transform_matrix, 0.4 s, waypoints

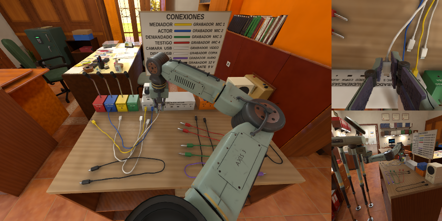R 725 33 99, 14 2 -99, -5 100 1, 16. Base. Head 0 41. Camera 240 0 506, 75 0 -66, 0 -100 0
matrix: -0.989 -0.053 0.137 0.725 -0.052 0.999 0.017 0.033 -0.138 0.010 -0.990 0.099; gripper: 0.016
base: 0.000 0.000 0.000
head: 0.001 0.719

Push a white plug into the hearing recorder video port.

matrix: -0.989 -0.053 0.136 0.742 -0.052 0.999 0.013 -0.021 -0.137 0.006 -0.991 0.071; gripper: 0.010
